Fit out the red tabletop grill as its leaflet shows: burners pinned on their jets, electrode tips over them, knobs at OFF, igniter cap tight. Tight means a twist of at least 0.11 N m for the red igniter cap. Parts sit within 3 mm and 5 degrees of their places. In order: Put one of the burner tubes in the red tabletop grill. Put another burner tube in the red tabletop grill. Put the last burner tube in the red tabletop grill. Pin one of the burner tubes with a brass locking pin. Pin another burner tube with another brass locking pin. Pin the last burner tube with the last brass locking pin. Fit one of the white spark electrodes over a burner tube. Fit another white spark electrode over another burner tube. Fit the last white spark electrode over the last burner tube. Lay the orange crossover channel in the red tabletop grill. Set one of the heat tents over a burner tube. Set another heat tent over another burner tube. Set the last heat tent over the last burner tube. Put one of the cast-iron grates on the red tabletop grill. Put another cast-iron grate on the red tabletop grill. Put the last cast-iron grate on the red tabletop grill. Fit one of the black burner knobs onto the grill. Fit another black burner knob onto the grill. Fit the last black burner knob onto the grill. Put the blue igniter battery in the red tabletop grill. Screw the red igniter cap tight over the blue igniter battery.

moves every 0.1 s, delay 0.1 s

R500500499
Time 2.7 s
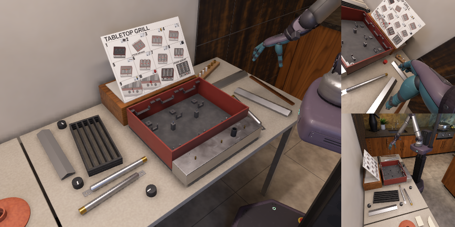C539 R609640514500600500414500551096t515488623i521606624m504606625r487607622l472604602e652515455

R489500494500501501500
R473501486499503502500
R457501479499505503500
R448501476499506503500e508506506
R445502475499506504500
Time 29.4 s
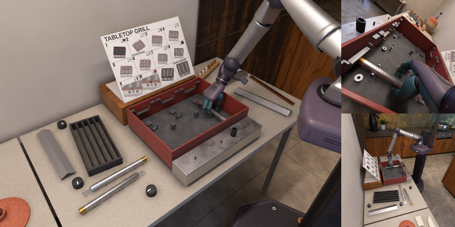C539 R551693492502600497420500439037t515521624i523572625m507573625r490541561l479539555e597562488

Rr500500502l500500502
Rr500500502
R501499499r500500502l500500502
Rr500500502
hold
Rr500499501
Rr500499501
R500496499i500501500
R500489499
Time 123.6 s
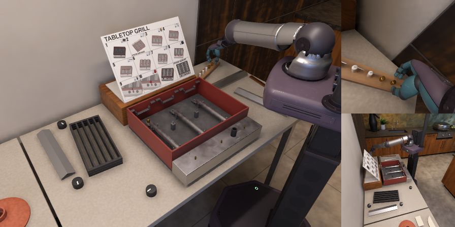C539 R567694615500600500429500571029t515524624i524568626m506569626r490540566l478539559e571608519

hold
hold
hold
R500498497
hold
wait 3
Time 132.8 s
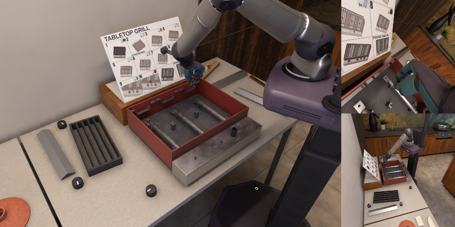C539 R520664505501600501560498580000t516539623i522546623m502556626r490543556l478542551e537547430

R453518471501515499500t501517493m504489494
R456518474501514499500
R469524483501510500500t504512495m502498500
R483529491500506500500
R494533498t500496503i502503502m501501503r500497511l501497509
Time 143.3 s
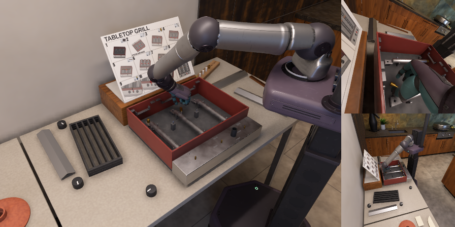C539 R514690502499598520600500506015t515525624i516566625m506544573r490540565l479539559e527578439

R501507500t500499501i500503501r500500501l500500501
Rt500499500i500502500
R501501500
R501500500
hold
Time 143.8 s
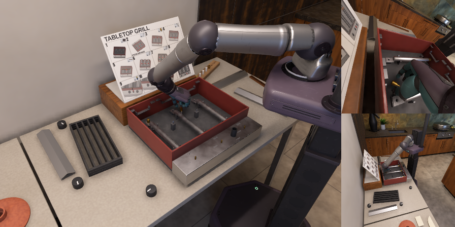C539 R514693502499598520600500506014t515526624i516567625m506543574r490540566l479539560e527580440

hold
R501503500500500499500t500503500i500498500l500500499
R501506500500500498500t500507499i500494499m500500498r500500498l500500498
R501510501500500497500t500502500i500499500m499500500r500499500l500500499
R501510501500500497500t500498500i500501500m500500501r500500501
R502509501500500497500i499503501r500500501l500500501
R501506500500500497500
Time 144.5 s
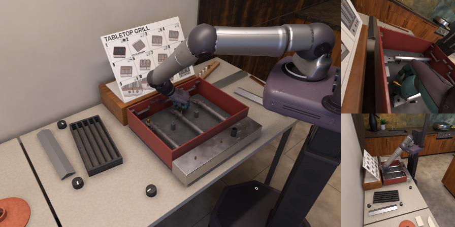C539 R514696502502598520600497506010t515530624i516565625m506543574r490540566l478539559e526584441

R501504500
R501502500
hold
hold
Rt500504501i501494500
hold
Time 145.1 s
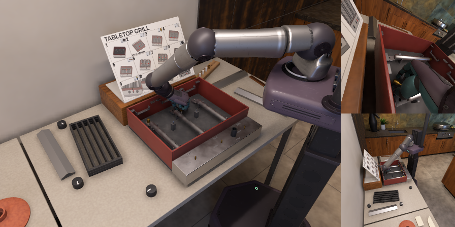C539 R514697502504598520600494506013t515527624i515567626m506543575r490540566l478539560e526586441

Ri501494500
Rt500506500i500494500
Rt500507499i500494500
Rt500508499i501494500
Rt500503499
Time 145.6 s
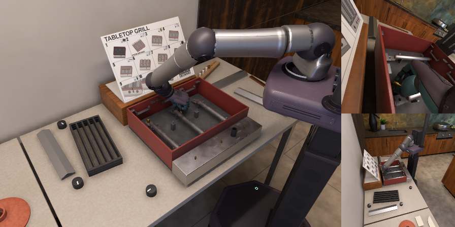C539 R514697502504598520600495506004t515532625i516558626m506543575r490540566l478539560e526586441

Rt500506498i501493497m500500499r500500499l501500499
Rt500509497i501491496m500500497r500500497l501500497
hold
Rt500510498i501492498m500500497r500500497
Rm500500497r500500497l500500498
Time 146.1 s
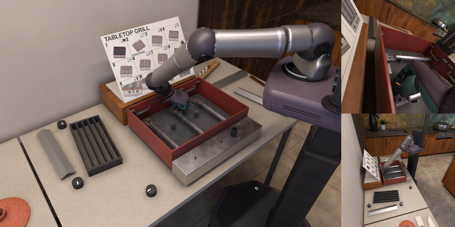C539 R514697502504598520600495506003t515532624i516556625m506544572r490540564l479539557e526586441

Rm500500497l500500498
Rm500500497r500500497l500501498
Rm500500497r500500497l500501498
hold
Rm500500497r500501498l500501498
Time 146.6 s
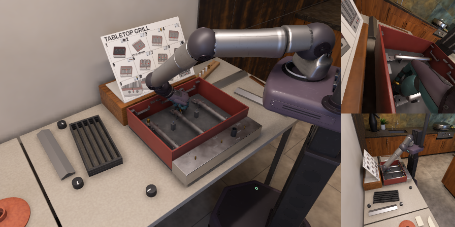C539 R514697502504598520600495506003t515533625i516556626m506544567r490540559l479540554e526586441

R502500500
R502498500
R502495500t501509497m500501499r500502499
R501492500
R501490501
R501491500
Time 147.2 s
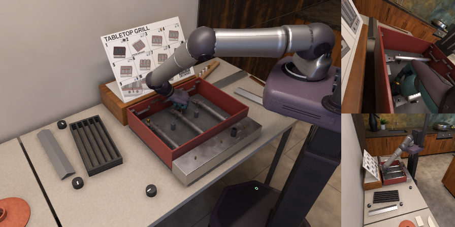C539 R514696502504598520600494506003t515533625i516557626m507545565r490542557l478541552e526585441

R502494500
R502496500
hold
hold
hold
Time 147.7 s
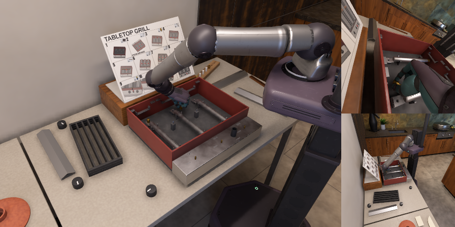C539 R514694502504598520600494506003t515533624i516557626m507545565r490542557l478541552e526583441

hold
R501491500
R502483500
R502476500
R503474500
R503474500
R504474500
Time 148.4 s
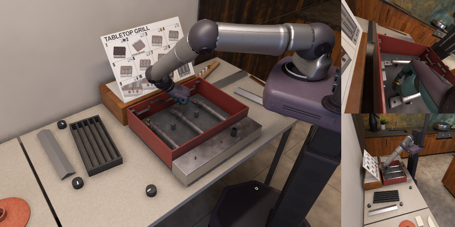C539 R514687502504598520600495506003t515533624i516557626m507545565r490542557l478541552e527577439

R507473500
R511472500
R513472500
R514472500
R515471501
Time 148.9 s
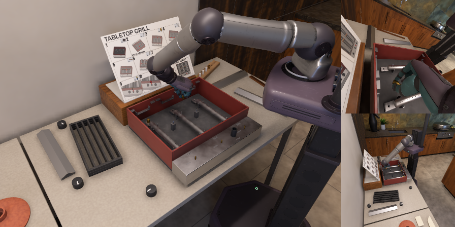C539 R517677502504598520600495506003t515533624i516557626m507545565r490542557l478541552e528569436

R517472502
R527479506500499500500
R538487511500498501500
R547494515500497501500
R551497517500496501500
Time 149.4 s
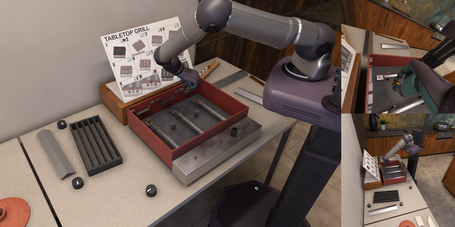C539 R525668503504598520600495507003t515533624i516557626m507545565r490542557l478541552e531559434

R552498517500496501500
R553499516500496501500
R553499516499496501500
R553499517499496501500
R552498518500495501500
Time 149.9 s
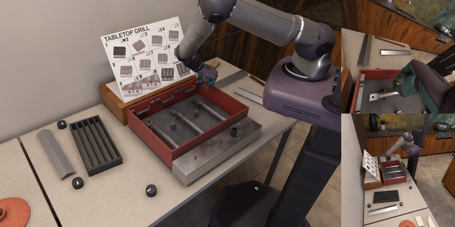C539 R547667510501598519599497513003t515533624i516557626m507545565r490542557l478541552e534552437

R552498518500496501500
R552498518500496501500
R552498517500496501500
R552499517500496501500
R551500516500496501500
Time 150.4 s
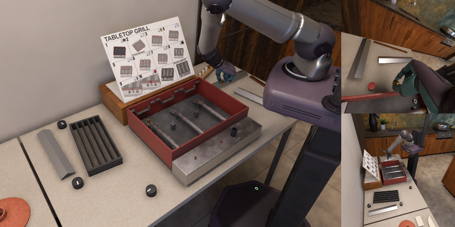C539 R568667517498598519598499519003t515533624i516557626m507545565r490542557l478541552e534549445

R543511512500497501500
R535523507
R528533502
R524537500t502508498i502491496
R523538500
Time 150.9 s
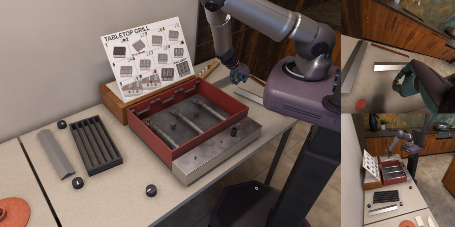C539 R583674521496598518598499522003t515533624i516557626m507545565r490542557l478541552e532556456

R521539501
R516537501
R510535501
R504534500
R502533500t501508498i501493498
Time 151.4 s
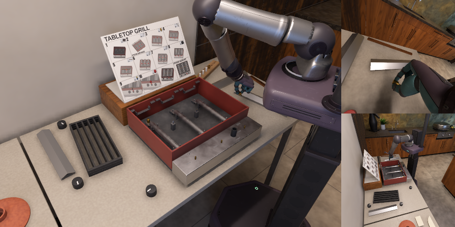C539 R589688521496598518598499522003t516533625i517556625m507545565r490542557l478541552e530567462

R501529499t500506499i500495499m500499501r500500501l500500501
R501522499m500499502r500499502
R501515499l500499502
R501509500m500500502r500499502
hold
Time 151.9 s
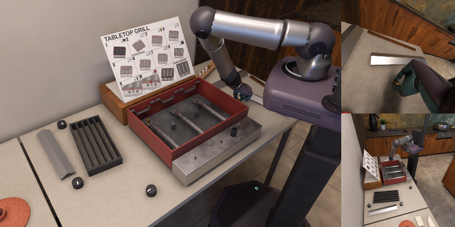C539 R589699521496598518598499522003t516533625i516557626m507544567r490542559l478540554e529579464

hold
hold
hold
R501502500
R501504500
R501506500
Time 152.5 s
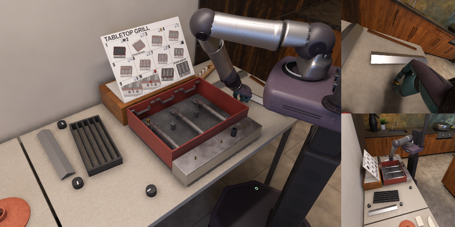C539 R589701521496598518598499522003t516533625i516557626m507544567r490541560l478540554e529580464

R501506500
R501506500
R501505500
hold
R502502501
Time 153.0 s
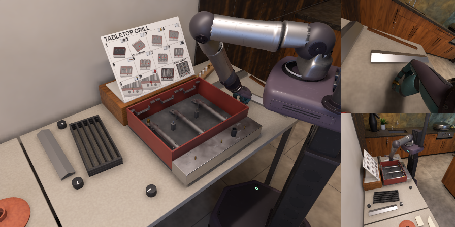C539 R589703521496598518598499522003t516533625i516557626m507544567r490541560l478540554e529582465

hold
hold
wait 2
R500501500
hold
R500502500
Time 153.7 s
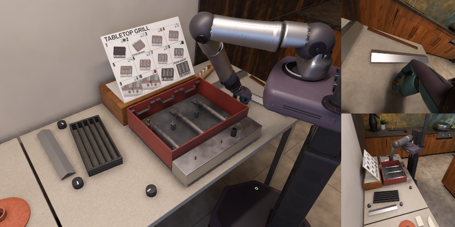C539 R589703521496598518598499522003t516533625i516557626m507544567r490541560l478540554e529582465

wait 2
Rt500507498i501493498
Rt500508498i501492498m500500499r499500499
Ri501491497r499501499l501501499
Rt501508498m500500498r500501498
Rl500501498
Rm500500498
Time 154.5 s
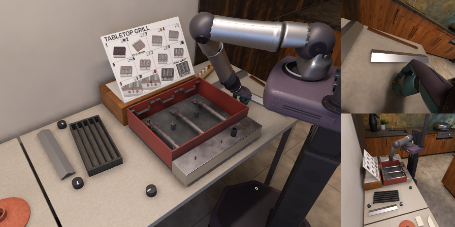C539 R589703521496598518598499522002t516533625i516556626m507544566r490542559l479541553e529582465

Rt500504499i501496499m500500499l500500499
Rt499500500i500500501m500500501r499500501l500500501
Rt500498500i500502500
Rt500496500i499504499
Rt500496500
hold
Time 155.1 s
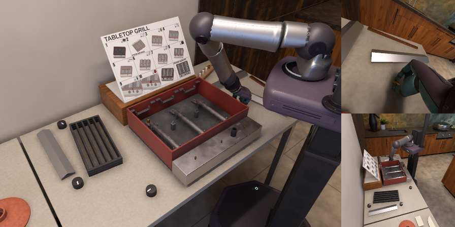C539 R589703521496598518598499522005t516532625i516559626m507544566r489542559l478541553e529582465

R501501500t500496500
Rt500496500
Rt500495500
Rt500495501
hold
Rt499501500i500498499m499499508r501498507l501498506
Rt500506498i501494498m500499506r501498505l501498504
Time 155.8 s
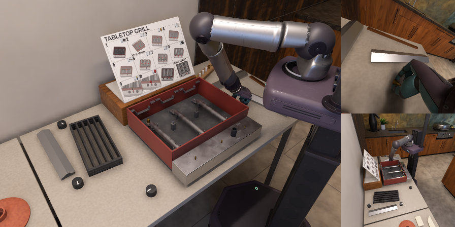C539 R590703521496598518598499522009t516529624i515561625m507544567r489542559l478541554e529583465

Rt500507498i501494498m500500501r500500501l501499501
hold
R501498500t500502500i500501500m500500498r500500498
R501496500t499496501i499507501m500500502r500500502l500500502
R501491500t499492501i499512501m500499504r500499503l500499504
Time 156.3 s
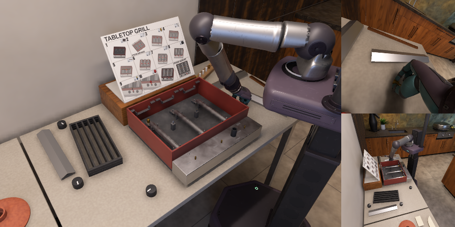C539 R589703521496598518598500522004t516532623i516559624m507544570r490541562l479540556e529583465

R502486500i499510501r500499503
R502483500t500493500i500507500m500500502r500500502l500500502e502481503
R502482500t500496500i500504500m500501501e502480502
R501484500i500502500r500500501e502483501
R501487500e501487499
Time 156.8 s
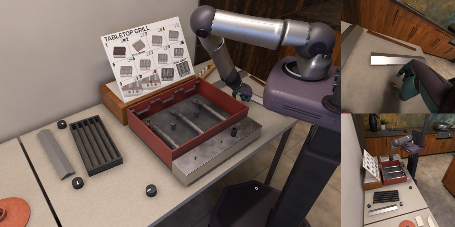C539 R590697521496598518598500522020t515523624i515571625m507544574r490540566l479539560e529576465

R500491500e501492499
R501495500e501495500
Re500498499
hold
R501499500
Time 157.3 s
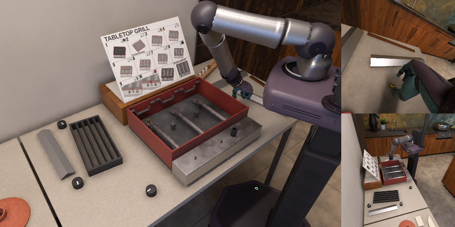C539 R590695521496598518598499522020t515522624i515571625m507544574r490540566l479539560e529574465

hold
hold
R501495501496495503500
R502490501492489506500
R502486502489485508500
R503485502488483509500
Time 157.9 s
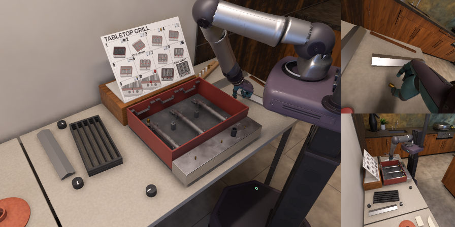C539 R589693521492599513596504528020t515522624i515571625m507544574r490540566l479539560e531570468

R502485502488483509500
R502485502488483509500
R501489502490482507500
R501493502492480505500
R500496501494478504500
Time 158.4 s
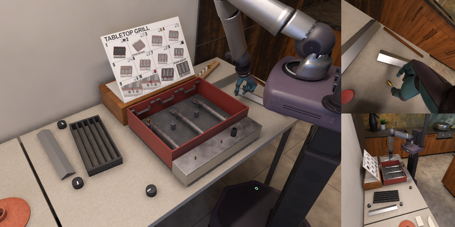C539 R589688521480598494585520548020t515522624i515571625m507544574r490540566l479539560e544553487

R500498501494478503500
R501498501494478503500
R501499501494478503500
R501499501495478503500
R500499501495478503500
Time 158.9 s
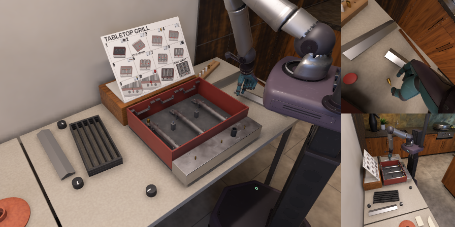C539 R589687521480596479566529570020t515522624i515571625m507544574r490540566l479539560e552549495

R500499501495478503500
R501499502495478503500
R501499502494477503500
R500498501494477502500
R499498501494478502500
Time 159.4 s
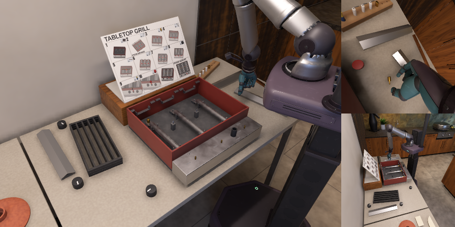C539 R589687521485593467540537584020t515522624i515571625m507544574r490540566l479539560e560546502

R499498501495478503500
R500499500497479504500e520496513
R500499500498479505500e515499510
R500499499500479506500e511502509
R500499499500479507500e511502509
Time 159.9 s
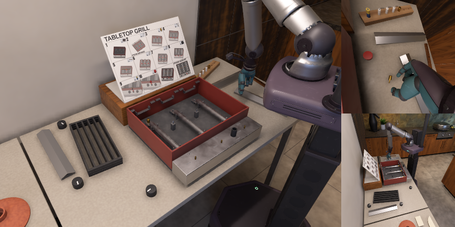C539 R589686521493590458508543590020t515522624i515571625m507544574r490540566l479539560e570543508

R501499499500479507500e512503510
R501500500500479507500e513503509
R500500500500479506500e513503510
R500500500501479506500e513503509
R500500499501479507500e513503510
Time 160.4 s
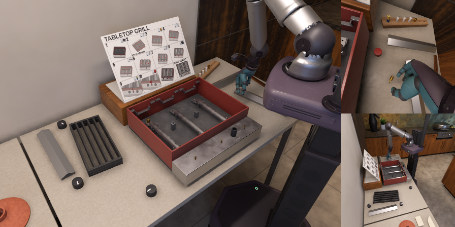C539 R589686521498590457478542588020t515522624i515571625m507544574r490540566l479539560e575544512

R501500499500480507500e512504509
R501500499500486505500e509503507
hold
hold
hold
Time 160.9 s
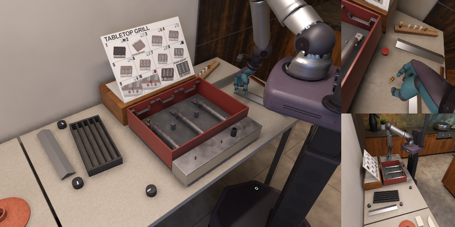C539 R589686521500590457460540583020t515522624i515571625m507544574r490540566l479539560e578545514

hold
hold
hold
R500500498
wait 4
R501499499500493502500
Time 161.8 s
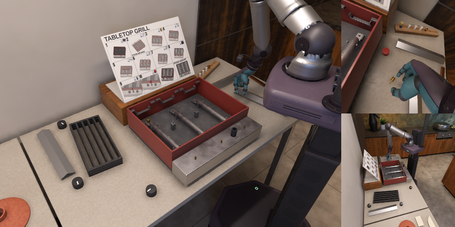C539 R589687521500590457460539583020t515522624i515571625m507544574r490540566l479539560e578546514

R501499499500487504500
R501499500500481506500
R500499500500480506500
R500499499501479507500
R500500499500479507500
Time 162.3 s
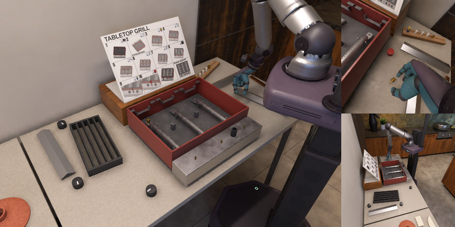C539 R589686521503590457442537573020t515522624i515571625m507544574r490540566l479539560e581546516

R501502499498480508500
R501503500496482509500
R501505500494483509500
R501505500494484510500
R501506500493484510500
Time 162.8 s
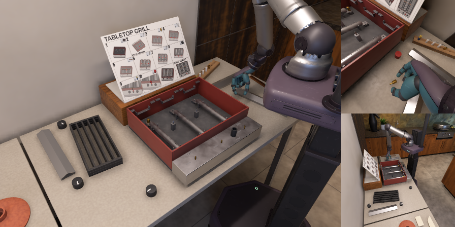C539 R589688521504589454420530551020t515522624i515571625m507544574r490540566l479539560e585552521

R500505500493484510500
R500506500493483510500
R501506500493483510500
R501506500493483510500
R502505499493484510500
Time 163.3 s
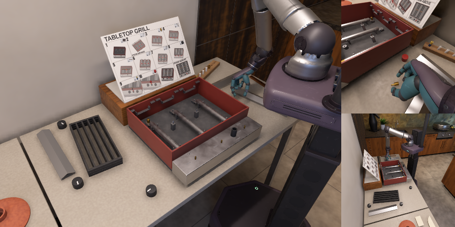C539 R589690521504585447407522528020t515522624i515571625m507544574r490540566l479539560e587561525

R501505499493484510500
R501505499493484510500
R500505499493483510500
R500506500493483509500
R499507500493484508500
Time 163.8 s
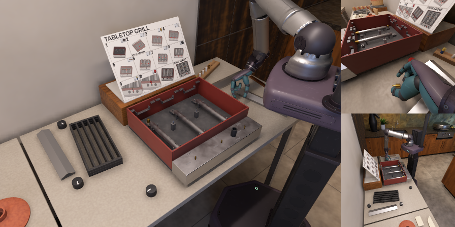C539 R589692521505580441401511507020t515522624i515571625m507544574r490540566l479539560e589568527

R499508500493485506500
R498508501492486505500
R497508501492487504500
R497507501493489503500
R498506500495491503500
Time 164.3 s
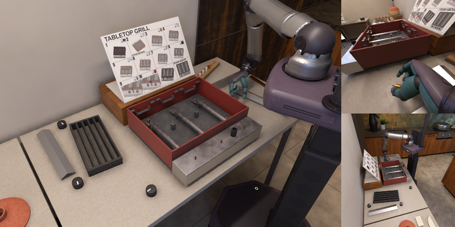C539 R588695522512574434401503485020t515522624i515571625m507544574r490540566l479539560e588579529

R499504499497494502500
R500502499498496501500
hold
R500500499500499500500
hold
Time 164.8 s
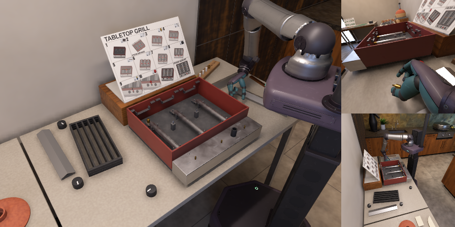C539 R588696522515572432402500478020t515522624i515571625m507544574r490540566l479539560e587585529

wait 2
R500506500t500503500i500498500
R500512501t500506499i500494499m500500498r500501498l500500498
R499514501t500502500i500499500m499500500r500501500l501500500
R499512501t500505499i500495499m500500499r500500499l500500499
R500508500t500499500i500500501m500500501r500500501l500500501
